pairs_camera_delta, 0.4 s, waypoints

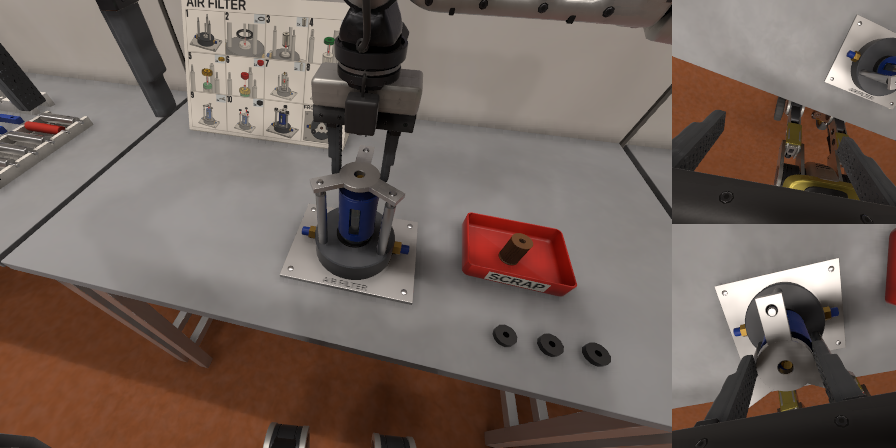R 33 -76 385, 0 65 76, 98 16 -14, 55. L -204 -107 235, 0 64 77, 100 7 -6, 110. Base. Head 5 50. Camera 426, 0 -64 -77

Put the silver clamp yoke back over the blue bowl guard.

R: position x=-1 y=+3 z=+4 grip=-20 | L: position x=+0 y=+0 z=+0 | base forward=+0 left=+0 turn_left=+0.0 | head pan=+0.0 tilt=-0.1
